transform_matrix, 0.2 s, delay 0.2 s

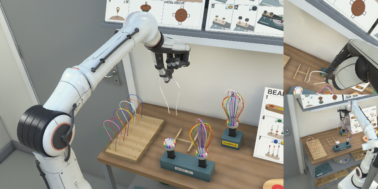R 550 -205 434, 2 1 -100, 86 -51 1, 0, tips 21 55 177, 24 74 178, 9 62 100, -14 58 90, -31 56 81. Base. Camera -477 -362 1098, 79 21 -57, 15 -98 -14
matrix: 0.507 0.862 0.016 0.550 0.862 -0.507 0.010 -0.205 0.016 0.009 -1.000 0.434; gripper: 0.000; thumb: 0.021 0.055 0.177; index: 0.024 0.074 0.178; middle: 0.009 0.062 0.100; ring: -0.014 0.058 0.090; little: -0.031 0.056 0.081
base: 0.000 0.000 0.000

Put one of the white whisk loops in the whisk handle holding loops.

matrix: 0.563 0.826 0.010 0.512 0.826 -0.563 0.004 -0.279 0.009 0.006 -1.000 0.470; thumb: 0.021 0.057 0.176; index: 0.024 0.071 0.177; middle: 0.009 0.062 0.101; ring: -0.015 0.058 0.089; little: -0.030 0.056 0.082
